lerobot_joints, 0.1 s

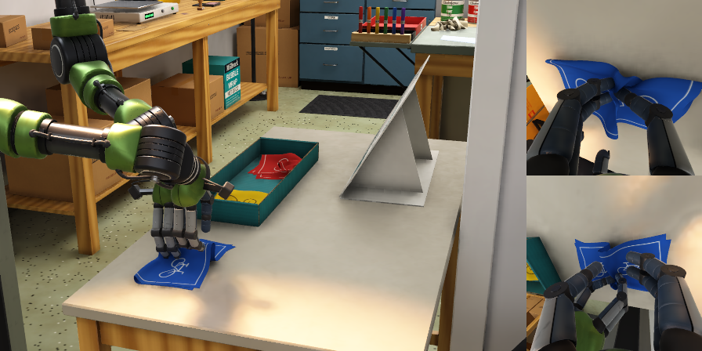R joints -10 4 80 56 -78 91, 481 -23 72, 0 27 -96, -2 -96 -27, 34, tips 0 -26 146, 12 25 147, -12 25 147. L joints -37 1 81 -22 -91 -49, 414 -2 20, 13 -30 -95, 2 96 -29, 0, tips 0 8 143, 12 -8 145, -12 -8 145. Torso joints 770. Base. Camera 1001 -1144 621, -31 89 -34, 94 33 -1
{"right_j1.pos": -9.8, "right_j2.pos": 4.4, "right_j3.pos": 79.7, "right_j4.pos": 56.3, "right_j5.pos": -77.8, "right_j6.pos": 91.1, "right_grip.pos": 27, "right_thumb_x.pos": 0.0, "right_thumb_y.pos": -25.9, "right_thumb_z.pos": 145.7, "right_index_x.pos": 11.5, "right_index_y.pos": 24.8, "right_index_z.pos": 147.0, "right_middle_x.pos": -11.5, "right_middle_y.pos": 24.7, "right_middle_z.pos": 146.6, "left_j1.pos": -36.7, "left_j2.pos": 0.6, "left_j3.pos": 81.4, "left_j4.pos": -22.4, "left_j5.pos": -90.5, "left_j6.pos": -49.4, "left_grip.pos": 0, "left_thumb_x.pos": 0.0, "left_thumb_y.pos": 7.9, "left_thumb_z.pos": 142.9, "left_index_x.pos": 11.5, "left_index_y.pos": -7.7, "left_index_z.pos": 145.0, "left_middle_x.pos": -11.5, "left_middle_y.pos": -8.2, "left_middle_z.pos": 145.0, "t1.pos": 770.2, "forward.pos": 0.0, "left.pos": 0.0, "turn_left.pos": 0.0}

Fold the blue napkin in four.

{"right_j1.pos": -10.8, "right_j2.pos": 4.5, "right_j3.pos": 79.3, "right_j4.pos": 56.5, "right_j5.pos": -76.7, "right_j6.pos": 91.4, "right_grip.pos": 27, "right_thumb_x.pos": 0.0, "right_thumb_y.pos": -26.0, "right_thumb_z.pos": 145.7, "right_index_x.pos": 11.5, "right_index_y.pos": 24.9, "right_index_z.pos": 147.0, "right_middle_x.pos": -11.5, "right_middle_y.pos": 24.8, "right_middle_z.pos": 146.6, "left_j1.pos": -36.7, "left_j2.pos": 0.6, "left_j3.pos": 81.4, "left_j4.pos": -22.4, "left_j5.pos": -90.5, "left_j6.pos": -49.4, "left_grip.pos": 0, "left_thumb_x.pos": 0.0, "left_thumb_y.pos": 2.9, "left_thumb_z.pos": 140.8, "left_index_x.pos": 11.5, "left_index_y.pos": -3.8, "left_index_z.pos": 143.7, "left_middle_x.pos": -11.5, "left_middle_y.pos": -3.4, "left_middle_z.pos": 143.0, "t1.pos": 770.2, "forward.pos": 0.0, "left.pos": 0.0, "turn_left.pos": 0.0}
